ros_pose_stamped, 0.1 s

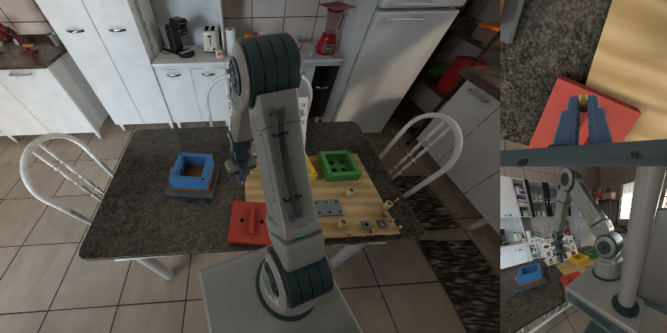R 468 -1 161, 0 0 -100, 11 -99 0, 8. Base. Camera -4 125 838, 60 -21 -77, -33 -95 0
pose: {position: {x: 0.4681, y: -0.0005, z: 0.1614}, orientation: {x: 0.998, y: 0.055, z: -0.001, w: 0.001}}
gripper: {position: 0.0085}
base: {forward: 0.0000, left: 0.0000, turn_left: 0.000}

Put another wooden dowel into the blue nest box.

pose: {position: {x: 0.4968, y: 0.0489, z: 0.1653}, orientation: {x: 0.998, y: 0.055, z: 0.000, w: 0.000}}
gripper: {position: 0.0003}
